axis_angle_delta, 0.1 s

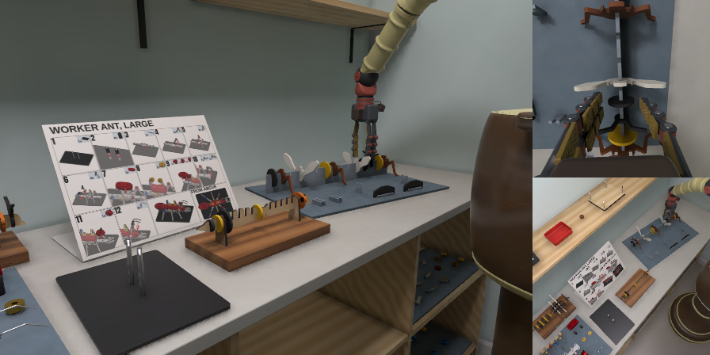R 754 -13 103, 0 0 -100, 98 17 0, 60. Base. Camera -431 849 338, 90 -36 -23, -37 -93 0

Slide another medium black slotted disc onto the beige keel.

position: 0.0 0.1 -0.6
base: 0.0 0.0 0.0
